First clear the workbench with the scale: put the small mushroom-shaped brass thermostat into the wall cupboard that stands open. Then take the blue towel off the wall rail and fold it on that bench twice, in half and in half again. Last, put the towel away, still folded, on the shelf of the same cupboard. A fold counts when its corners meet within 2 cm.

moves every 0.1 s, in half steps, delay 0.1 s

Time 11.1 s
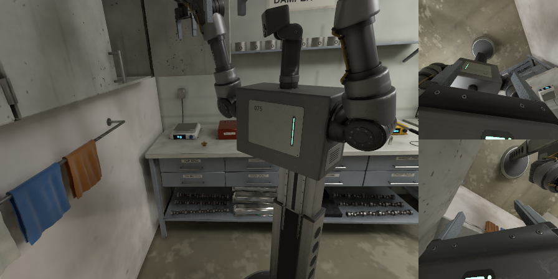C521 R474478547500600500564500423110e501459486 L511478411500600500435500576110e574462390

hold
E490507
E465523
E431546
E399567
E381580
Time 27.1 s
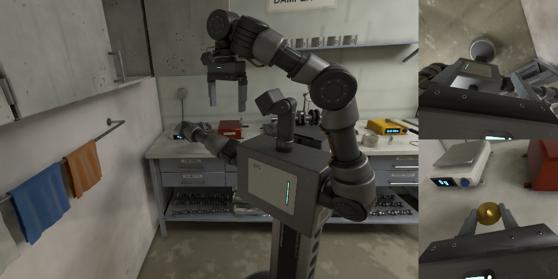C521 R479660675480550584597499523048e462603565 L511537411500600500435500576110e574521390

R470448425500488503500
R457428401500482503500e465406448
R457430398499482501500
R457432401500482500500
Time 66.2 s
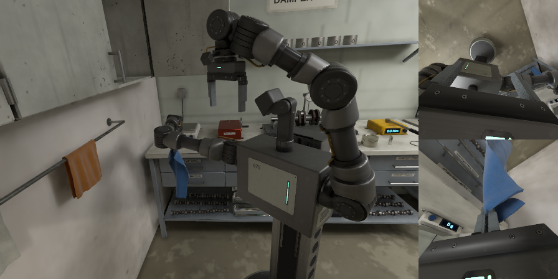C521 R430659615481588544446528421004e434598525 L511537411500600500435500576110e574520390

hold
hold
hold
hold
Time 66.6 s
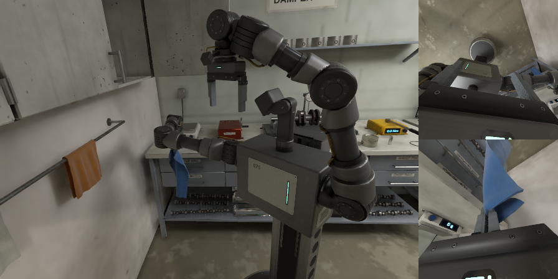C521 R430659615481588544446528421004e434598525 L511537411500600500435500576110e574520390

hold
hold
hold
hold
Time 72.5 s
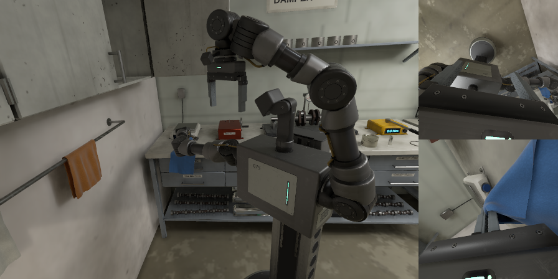C521 R447654680494542591474587458003e451625554 L511537411500600500435500576110e574521390

hold
hold
hold
hold
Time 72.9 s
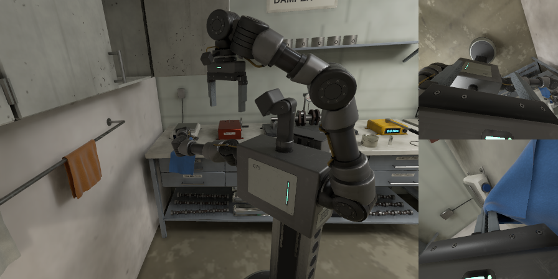C521 R447654680494542591474587458003e451625554 L511537411500600500435500576110e574521390

hold
hold
hold
hold
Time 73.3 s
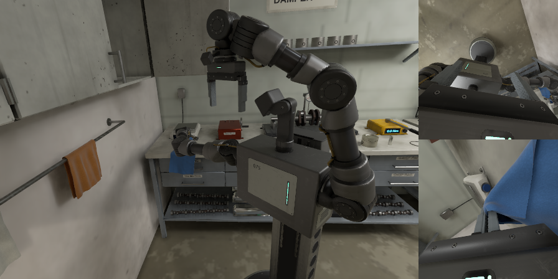C521 R447653680494542591474587458003e451625554 L511537411500600500435500576110e574521390

hold
hold
hold
hold
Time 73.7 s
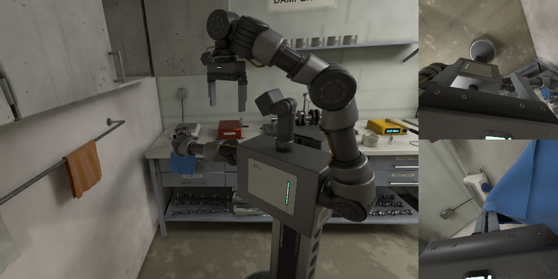C521 R447654680494542591474587458003e451625554 L511537411500600500435500576110e574521390

hold
hold
hold
hold
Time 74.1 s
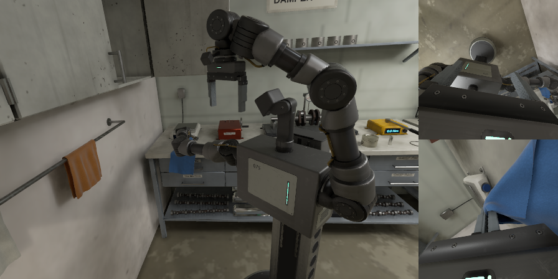C521 R447653680494542591474587458003e451625554 L511537411500600500435500576110e574521390

R528486520514494506500
R555470538527490513500
R579456548534492517500
R581450544530500516500
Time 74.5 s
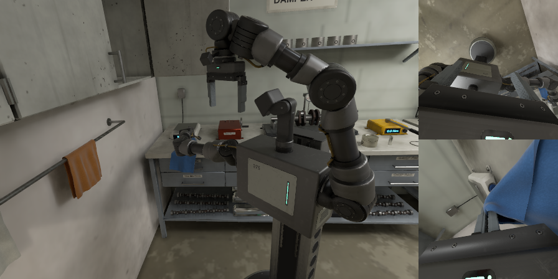C521 R453650684489532594471590466003e453625555 L511537411500600500435500576110e574521390

R578444535521514513500
R572438527511528511500
R562440517503536511500
R554444508496540510500
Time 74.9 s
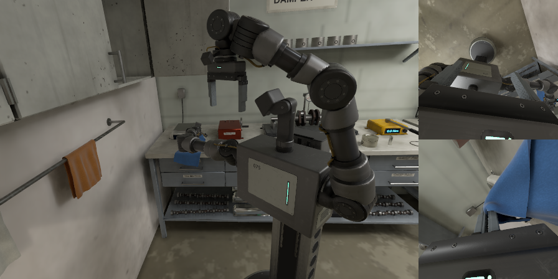C521 R467640691497520598461590481004e457621560 L511537411500600500435500576110e574521390

R550450504494542508500
R551452503493542507500
R557460500492542506500
R565462500493542504500
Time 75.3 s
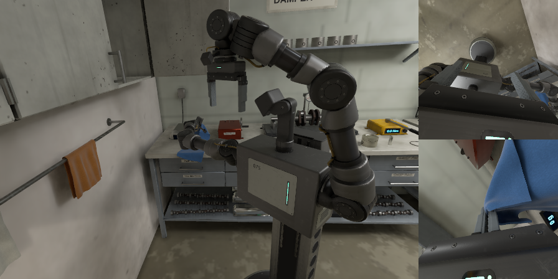C521 R477631692521524595452587489004e459617563 L511537411500600500435500576110e574521390

R576470500493542504500
R588476500494542503500
R598486501494540503500
R602494503496536501500
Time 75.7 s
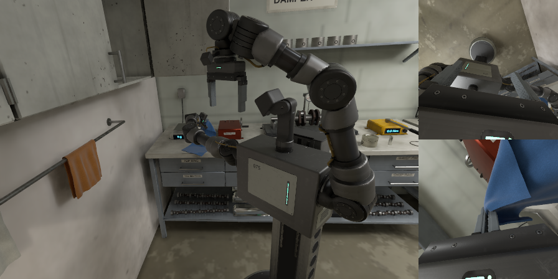C521 R492625692546529584448586498004e466609569 L511537411500600500435500576110e574521390

R606502501497532500500
R606506498499530499500
R605512494497528497500
R602516489497524497500
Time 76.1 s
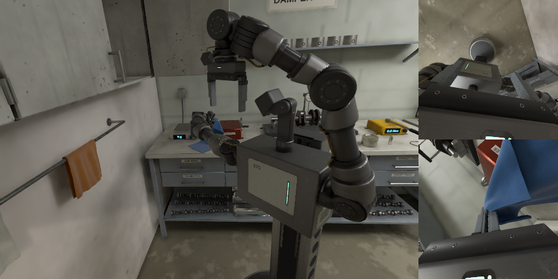C521 R511626692562531572449586507004e477604575 L511537411500600500435500576110e574521390

R600522481496520499500
R596526474496516499500
R590530469494512500500
R586536465494510500500
